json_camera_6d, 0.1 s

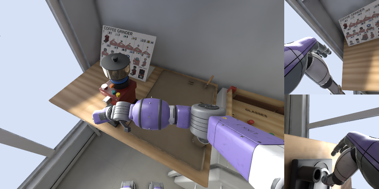R -206 117 608, -19 4 98, -95 25 -20, 36, tips 15 11 124, 15 82 125, 6 43 74, -10 40 66. L -441 -127 297, 0 53 85, -3 85 -53, 96, tips 15 12 123, 21 -106 124, 4 -106 125, -13 -107 122. Base. Head 1 51. Camera 580, 0 -63 -78
{"right": {"position": [-0.206, 0.117, 0.608], "rotation": [0.256, 0.967, 0.012, -0.947, 0.253, -0.198], "gripper": 0.036, "thumb": [0.015, 0.011, 0.124], "index": [0.015, 0.082, 0.125], "middle": [0.006, 0.043, 0.074], "ring": [-0.010, 0.040, 0.066]}, "left": {"position": [-0.441, -0.127, 0.297], "rotation": [1.000, 0.021, -0.014, -0.026, 0.846, -0.533], "gripper": 0.096, "thumb": [0.015, 0.012, 0.123], "index": [0.021, -0.106, 0.124], "middle": [0.004, -0.106, 0.125], "ring": [-0.013, -0.107, 0.122]}, "base": [0.000, 0.000, 0.000], "head": [0.023, 0.892]}

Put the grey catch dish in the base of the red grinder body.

{"right": {"position": [-0.209, 0.120, 0.606], "rotation": [0.255, 0.967, 0.012, -0.947, 0.252, -0.198], "gripper": 0.036, "thumb": [0.015, 0.012, 0.125], "index": [0.015, 0.082, 0.125], "middle": [0.006, 0.043, 0.075], "ring": [-0.010, 0.040, 0.066]}, "left": {"position": [-0.441, -0.127, 0.296], "rotation": [1.000, 0.021, -0.015, -0.026, 0.846, -0.533], "gripper": 0.096, "thumb": [0.015, 0.012, 0.123], "index": [0.021, -0.106, 0.124], "middle": [0.004, -0.106, 0.125], "ring": [-0.013, -0.107, 0.122]}, "base": [0.000, 0.000, 0.000], "head": [0.023, 0.892]}
